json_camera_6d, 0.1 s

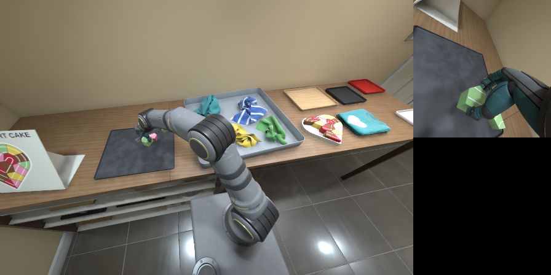R -309 3 697, 0 61 79, -83 -45 34, 42, tips 13 9 104, 17 63 106, 4 63 106. Base. Head -10 52. Camera 678, 0 -62 -79
{"arm": {"position": [-0.309, 0.003, 0.697], "rotation": [-0.564, 0.653, -0.506, -0.826, -0.448, 0.343], "gripper": 0.042, "thumb": [0.013, 0.009, 0.104], "index": [0.017, 0.063, 0.106], "middle": [0.004, 0.063, 0.106]}, "base": [0.000, 0.000, 0.000], "head": [-0.175, 0.907]}

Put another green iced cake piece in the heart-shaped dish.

{"arm": {"position": [-0.309, -0.018, 0.669], "rotation": [-0.564, 0.653, -0.506, -0.826, -0.446, 0.344], "gripper": 0.027, "thumb": [0.013, 0.015, 0.104], "index": [0.018, 0.060, 0.105], "middle": [0.004, 0.061, 0.105]}, "base": [0.000, 0.000, 0.000], "head": [-0.176, 0.906]}
